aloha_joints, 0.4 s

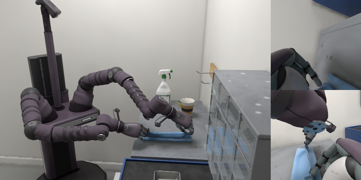R joints 23 93 77 72 95 -23 -149, 688 216 43, -5 77 -63, 91 30 29, 0, tips 15 32 139, 15 53 139, 7 36 71, -9 33 63, -22 33 57. L joints -2 61 -8 56 -78 45 48, 844 387 45, -7 56 -82, -97 -24 -8, 0, tips 16 -31 139, 16 -51 140, 7 -37 70, -9 -34 62, -23 -33 56. Torso joints 505. Camera 1589 -551 726, -74 58 -34, 62 78 -2
[-0.030, 1.070, -0.143, 0.980, -1.359, 0.787, 0.842, 0.00, 0.016, -0.031, 0.139, 0.016, -0.051, 0.140, 0.007, -0.037, 0.070, -0.009, -0.034, 0.062, -0.023, -0.033, 0.056, 0.406, 1.624, 1.352, 1.261, 1.661, -0.398, -2.598, 0.00, 0.015, 0.032, 0.139, 0.015, 0.053, 0.139, 0.007, 0.036, 0.071, -0.009, 0.033, 0.063, -0.022, 0.033, 0.057, 0.505]

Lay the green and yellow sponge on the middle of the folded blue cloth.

[-0.017, 1.189, -0.068, 0.721, -1.292, 0.872, 0.677, 0.18, 0.015, -0.016, 0.140, 0.015, -0.068, 0.140, 0.006, -0.035, 0.079, -0.009, -0.032, 0.070, -0.022, -0.032, 0.062, 0.434, 1.628, 1.396, 1.245, 1.721, -0.443, -2.688, 0.18, 0.015, 0.016, 0.140, 0.015, 0.067, 0.140, 0.007, 0.035, 0.080, -0.009, 0.032, 0.070, -0.022, 0.031, 0.063, 0.505]
